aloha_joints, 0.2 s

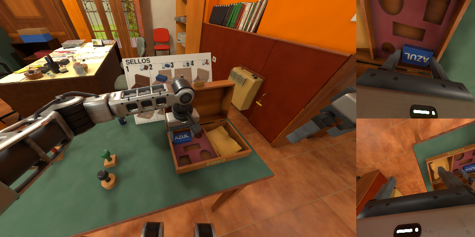R joints 101 90 -76 133 -79 98 -146, 314 -330 201, 20 4 -98, -18 98 0, 110. L joints 76 12 -83 89 75 -93 90, 433 -9 39, 2 -1 -100, -26 97 -2, 75. Torso joints 330. Base. Camera 123 1 428, 73 1 -68, 2 -100 0
[1.319, 0.218, -1.440, 1.551, 1.310, -1.620, 1.570, 0.68, 1.764, 1.571, -1.333, 2.321, -1.385, 1.706, -2.551, 1.00, 0.330, 0.000, 0.000, 0.000]

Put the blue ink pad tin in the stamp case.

[1.322, 0.216, -1.437, 1.551, 1.312, -1.623, 1.571, 0.68, 1.764, 1.571, -1.333, 2.321, -1.385, 1.707, -2.551, 1.00, 0.330, 0.000, 0.000, 0.000]
